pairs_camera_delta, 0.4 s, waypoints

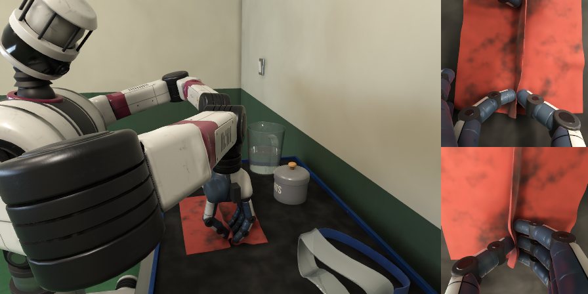R 18 177 581, 4 94 35, 95 -15 27, 0, tips 0 -8 143, 23 8 146, 0 9 146, -23 8 145. L -7 123 726, 4 100 -5, -99 3 -14, 0, tips 0 12 144, 23 -82 143, 0 -6 144, -23 -88 140. Camera 1341, -1 -94 -34

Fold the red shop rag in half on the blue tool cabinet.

R: position x=+0 y=+0 z=+0 rotation rx=+0.0 ry=-0.1 rz=+0.1 grip=+12 thumb thumb_x=+0 thumb_y=-9 thumb_z=+2 index index_x=+0 index_y=+8 index_z=+1 middle middle_x=+0 middle_y=+7 middle_z=+0 ring ring_x=+0 ring_y=+8 ring_z=+1 | L: position x=+0 y=+2 z=+0 rotation rx=-0.2 ry=-0.2 rz=+0.6 grip=+1 thumb thumb_x=+0 thumb_y=-3 thumb_z=-1 index index_x=+0 index_y=-1 index_z=+0 middle middle_x=+0 middle_y=+3 middle_z=-1 ring ring_x=+0 ring_y=+6 ring_z=+3
